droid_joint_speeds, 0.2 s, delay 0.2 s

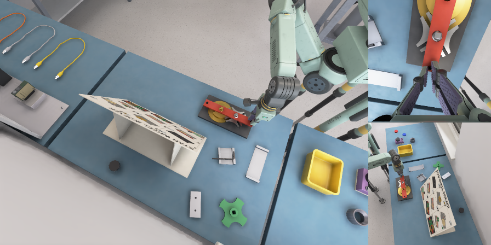R joints 44 125 -75 128 -54 80 99, 517 177 62, 0 -1 -100, -23 -97 1, 8. Torso joints 569. Base. Camera 823 507 776, -1 -40 -92, -100 -2 2

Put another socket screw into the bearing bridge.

[-0.01, -0.08, 0.02, -0.02, -0.01, 0.06, 0.03, 0.81, -0.004, 0.000, 0.000, 0.00]
